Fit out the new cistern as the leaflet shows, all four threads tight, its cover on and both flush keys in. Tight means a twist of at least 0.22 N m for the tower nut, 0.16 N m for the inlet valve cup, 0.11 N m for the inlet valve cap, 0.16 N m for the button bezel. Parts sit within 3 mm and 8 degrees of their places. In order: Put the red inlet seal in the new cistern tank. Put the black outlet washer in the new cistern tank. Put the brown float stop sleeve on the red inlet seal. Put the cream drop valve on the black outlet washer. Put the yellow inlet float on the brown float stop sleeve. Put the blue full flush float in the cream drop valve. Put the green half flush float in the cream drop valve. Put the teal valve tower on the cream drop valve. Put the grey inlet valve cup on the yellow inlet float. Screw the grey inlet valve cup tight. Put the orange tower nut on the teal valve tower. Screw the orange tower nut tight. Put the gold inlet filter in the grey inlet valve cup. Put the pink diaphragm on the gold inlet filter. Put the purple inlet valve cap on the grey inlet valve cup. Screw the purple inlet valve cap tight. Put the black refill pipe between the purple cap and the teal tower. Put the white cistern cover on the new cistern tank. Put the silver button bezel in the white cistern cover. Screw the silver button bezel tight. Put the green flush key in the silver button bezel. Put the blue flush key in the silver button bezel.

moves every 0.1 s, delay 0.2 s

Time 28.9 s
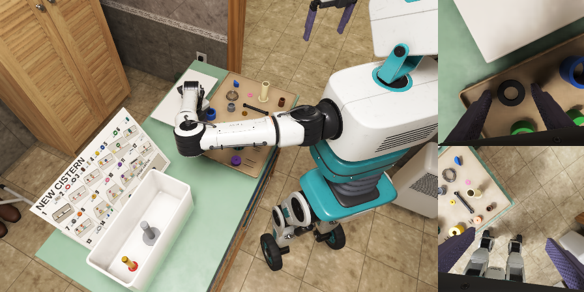C557 R596669484500600500595500530128e664633480 L476756435500600500569500572072e482664365

L500500500500500500460
hold
hold
L500500500500500500460
L500500500500500500490
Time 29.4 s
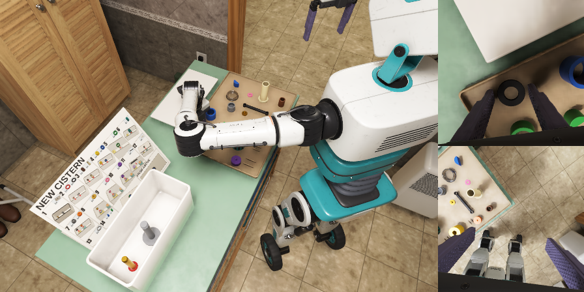C557 R596669484500600500595500530128e664633480 L476756435500600500569500572049e482664365

L500500500500500500490
L500494499500500500490
L500483497
L498474490
L495469477
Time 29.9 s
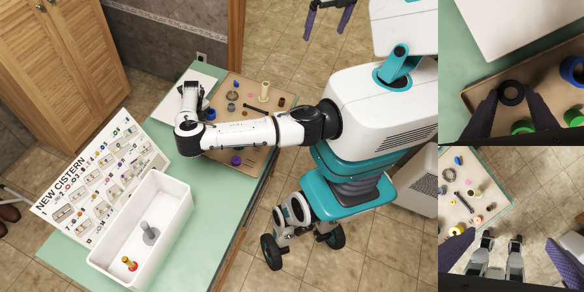C557 R596669484500600500595500530128e664633480 L476754435500600500569500572049e482663363

L492467467500499499500
L491470461
L491473458499499499500
L490473458499498500500e514492461
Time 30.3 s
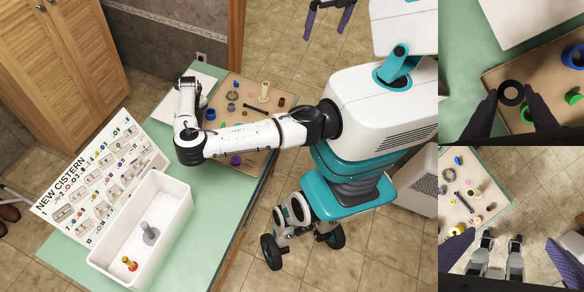C557 R596669484500600500595500530128e664633480 L473740423500600501568500573049e485657348

L490473458e517495462
L490474458499499499500
L490473458499498499500
L490473458
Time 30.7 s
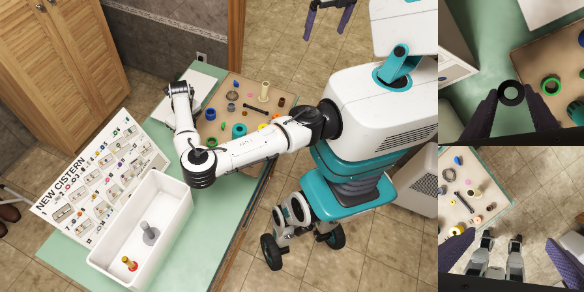C557 R596669484500600500595500530128e664633480 L469728404500600501567500574049e492654331

L490473458500499500500
L490474458500499500500e521499475
L490478457499498500500e521500477
L489483455e520499480
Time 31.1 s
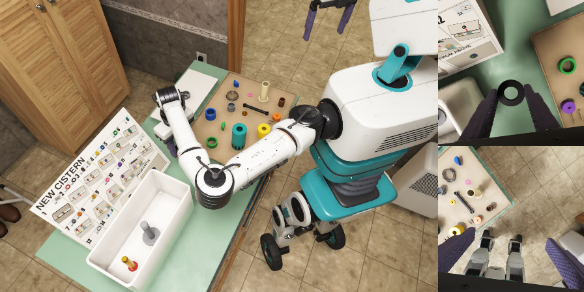C557 R596669484500600500595500530128e664633480 L464716385500600501565500576049e502652318

L488490452499499500500
L488496451500498500500
L488499450500498500500
L488501450499498500500e518503487
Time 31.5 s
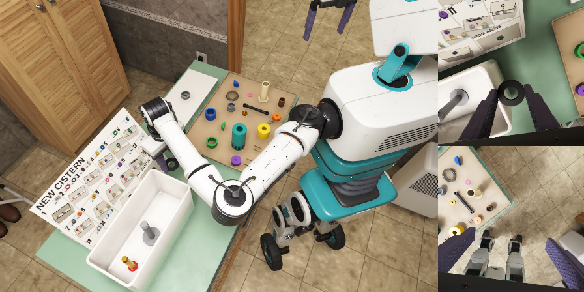C557 R596669484500600500595500530128e664633480 L460709365500600500564500577049e512651309

L488503451
L489503452499498501500
L490503457
L492503466
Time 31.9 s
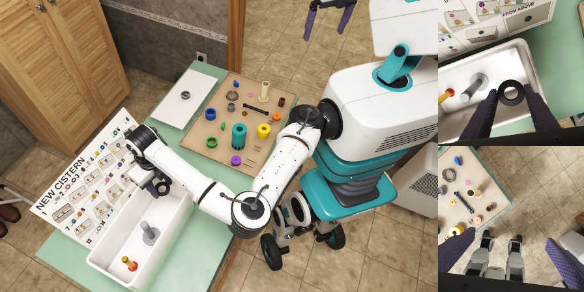C557 R596669484500600500595500530128e664633480 L455710343500600500561499579049e519652304

L495502479
L498500492500499500500
hold
L500500500
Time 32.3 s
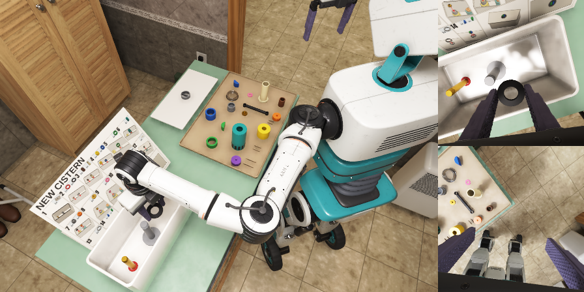C557 R596669484500600500595500530128e664633480 L452711330500600500560500580049e522651303

hold
L494504497
L485509492e491505505
L479515489e486507508
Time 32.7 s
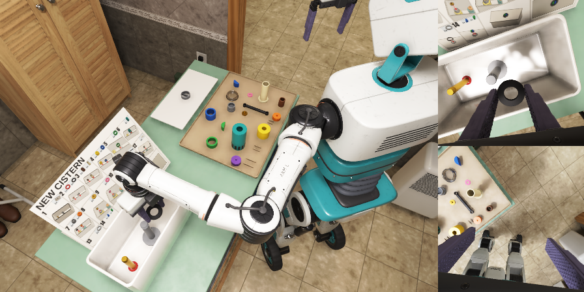C557 R596669484500600500595500530128e664633480 L451711329500600500560500580049e521651303

L478520488499500500500e485507509
L484519490e491506506
L493515495e497504502
L498512499e500504500
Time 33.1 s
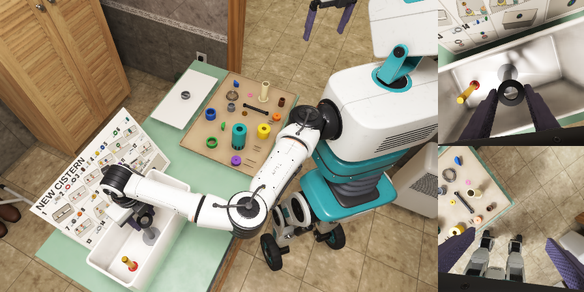C557 R596669484500600500595500530128e664633480 L442719324501600500560499580049e515654307

L500512501e502504499
L500517501e501507499
L500524500
L500528500
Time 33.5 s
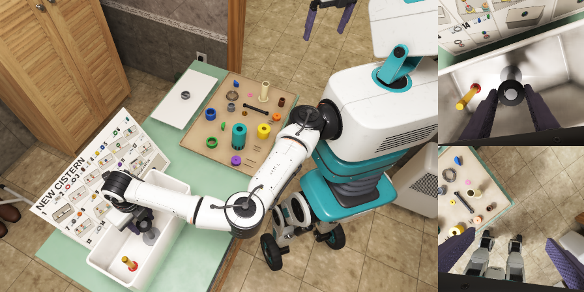C557 R596669484500600500595500530128e664633480 L442726324500600500560500580049e515657307

L500529500
L500529499
L500529499e500512501
L500528500500500501500e500513501
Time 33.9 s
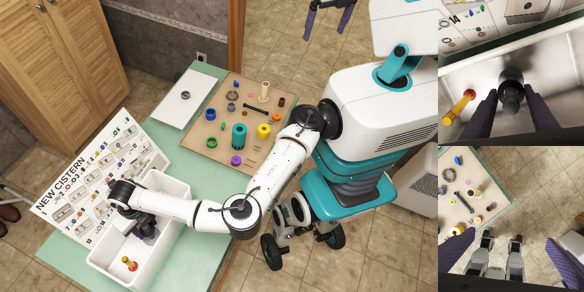C557 R596669484500600500595500530128e664633480 L442739324501600500560500580049e514660307

L500528500e499511502
L500524500e497510503
L500516500
L500508500
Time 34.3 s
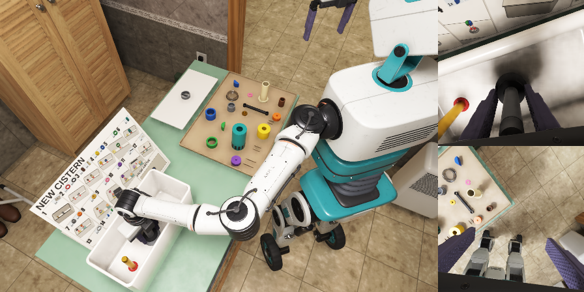C557 R596669484500600500595500530128e664633480 L442751324500600500560500580049e513666308

L500503500
hold
hold
L501500500
hold
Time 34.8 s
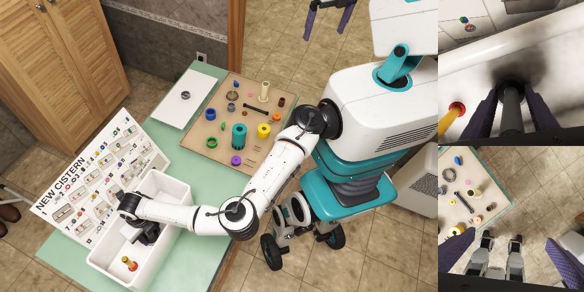C557 R596669484500600500595500530128e664633480 L442753324500600500560500580049e513667309

hold
hold
L500500500500500500514
hold
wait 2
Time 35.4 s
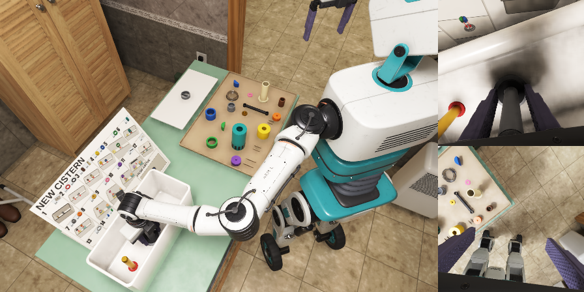C557 R596669484500600500595500530128e664633480 L442753324500600500560500580063e513667309

R507500498e508497500 L500493500
R518501495e524489498 L500480500
R532501491e539484496 L502465501
R543502488e549483492 L503455502
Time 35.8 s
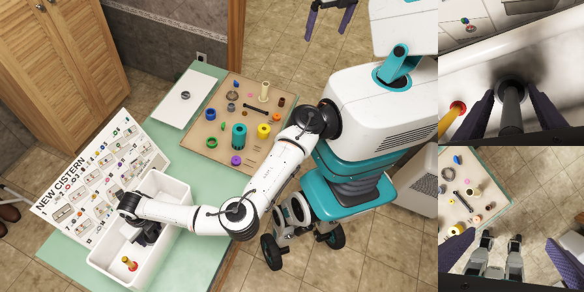C557 R600669483500600500595500530128e669631480 L442749324500600500560500580063e514665308

R547502486e554482487 L503450504
R548502485e554484482 L504449505
R548502485e550494483 L508452511
R548502485e546505486 L516458519
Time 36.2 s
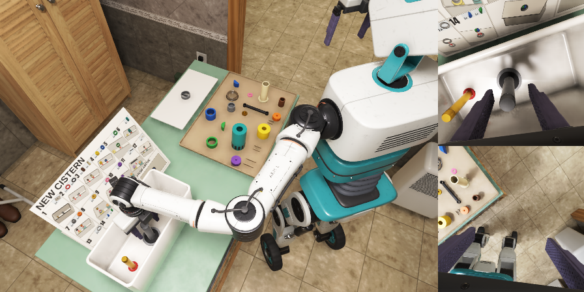C557 R620670478500600501595500530128e692624474 L443728325499600499560501580063e516657306

R542502488e539508487 L523468528500500499500
R533502491 L529479535
R520501494 L532487538
R508500497 L533490539501499499500e504499498
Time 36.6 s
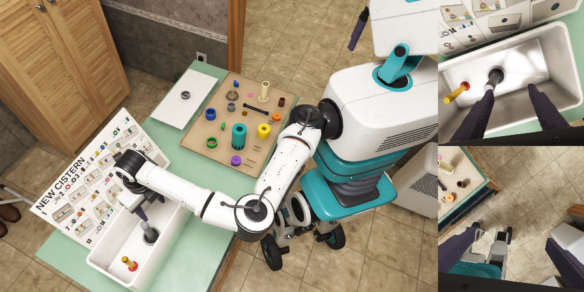C557 R638671472499600500595501530128e710626468 L453713337499600499560501580063e520652304

L533494540e502500499
L533498541e498502501
L534500541e495500503
L534501542e490501506
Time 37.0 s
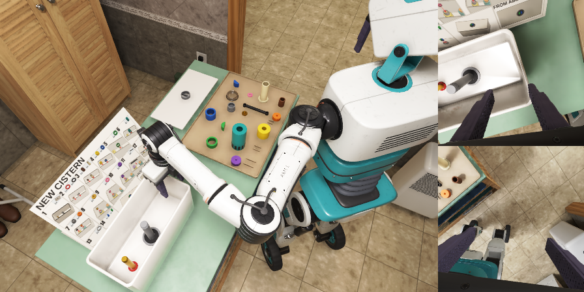C557 R640671471500600500595500530128e712627468 L468710355499600499559501581063e521652303

L534503542500499499500e486500508
L534505541e483499511
L534507540e480500514
L533507540e477500517
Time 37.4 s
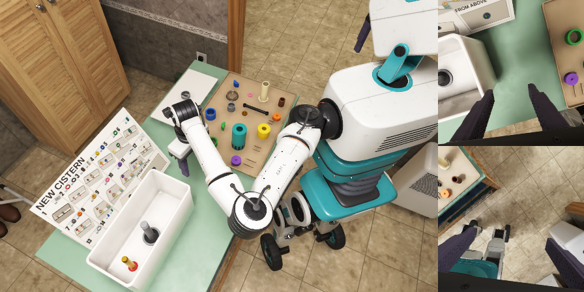C557 R640671471500600500595500530128e711627468 L483711373499600499559502581063e516651306

L533508540e473501522
L534508540e470502527
L533508540501499499500e468503534
L533508540
